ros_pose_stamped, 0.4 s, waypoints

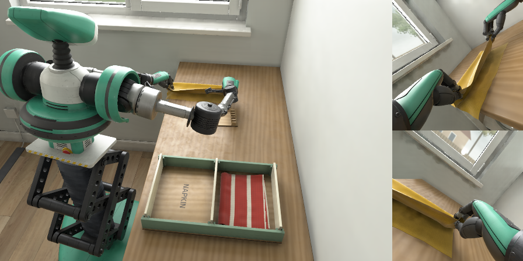R 592 -465 55, 50 17 -85, 84 16 52, 0, tips 14 52 120, 24 55 125, 4 56 125, -13 51 122, -28 53 109. L 561 -183 33, 41 -28 -87, -72 48 -50, 0, tips 15 -45 125, 22 -51 126, 5 -49 127, -13 -46 122, -28 -49 109. Base. Camera -748 -737 975, 72 23 -66, 30 -95 0
right_pose: {position: {x: 0.5916, y: -0.4654, z: 0.0552}, orientation: {x: 0.604, y: 0.749, z: 0.232, w: 0.145}}
right_gripper: {position: 0.0000}
right_thumb: {thumb_x: 0.0143, thumb_y: 0.0521, thumb_z: 0.1195}
right_index: {index_x: 0.0238, index_y: 0.0554, index_z: 0.1251}
right_middle: {middle_x: 0.0044, middle_y: 0.0558, middle_z: 0.1252}
right_ring: {ring_x: -0.0128, ring_y: 0.0511, ring_z: 0.1219}
right_little: {little_x: -0.0276, little_y: 0.0529, little_z: 0.1092}
left_pose: {position: {x: 0.5605, y: -0.1832, z: 0.0328}, orientation: {x: -0.454, y: 0.853, z: -0.229, w: 0.120}}
left_gripper: {position: 0.0000}
left_thumb: {thumb_x: 0.0152, thumb_y: -0.0449, thumb_z: 0.1249}
left_index: {index_x: 0.0223, index_y: -0.0509, index_z: 0.1259}
left_middle: {middle_x: 0.0047, middle_y: -0.0489, middle_z: 0.1268}
left_ring: {ring_x: -0.0126, ring_y: -0.0465, ring_z: 0.1218}
left_little: {little_x: -0.0277, little_y: -0.0490, little_z: 0.1093}
base: {forward: 0.0000, left: 0.0000, turn_left: 0.000}

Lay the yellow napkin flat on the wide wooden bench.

right_pose: {position: {x: 0.5895, y: -0.4658, z: 0.0554}, orientation: {x: 0.604, y: 0.749, z: 0.233, w: 0.145}}
right_thumb: {thumb_x: 0.0203, thumb_y: 0.0770, thumb_z: 0.1030}
right_index: {index_x: 0.0196, index_y: 0.0357, index_z: 0.1149}
right_middle: {middle_x: 0.0050, middle_y: 0.0445, middle_z: 0.1194}
right_ring: {ring_x: -0.0128, ring_y: 0.0510, ring_z: 0.1219}
right_little: {little_x: -0.0275, little_y: 0.0529, little_z: 0.1092}
left_pose: {position: {x: 0.5596, y: -0.1832, z: 0.0328}, orientation: {x: -0.453, y: 0.853, z: -0.228, w: 0.120}}
left_thumb: {thumb_x: 0.0206, thumb_y: -0.0867, thumb_z: 0.0994}
left_index: {index_x: 0.0175, index_y: -0.0243, index_z: 0.1119}
left_middle: {middle_x: 0.0054, middle_y: -0.0351, middle_z: 0.1180}
left_little: {little_x: -0.0277, little_y: -0.0498, little_z: 0.1093}
base: {forward: 0.0000, left: -0.0001, turn_left: 0.000}
